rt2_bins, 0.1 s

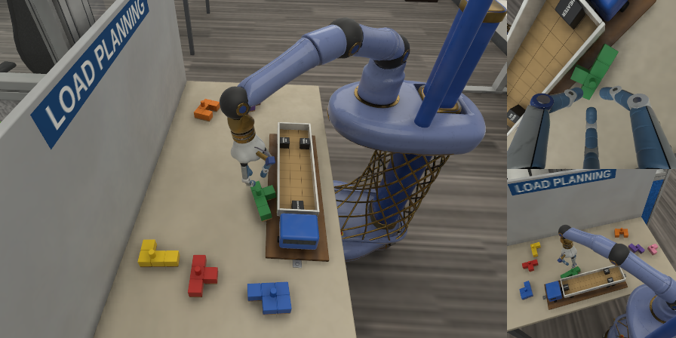R 481 412 114, -19 -1 -98, 95 26 -18, 30, tips 0 -23 147, 20 11 146, -20 11 146. Base. Camera 452 1045 803, 4 -69 -72, -100 -6 1

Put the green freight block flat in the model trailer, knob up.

0 128 128 128 128 128 128 201 128 128 128 128 128 128 128 128 128 128 128 128
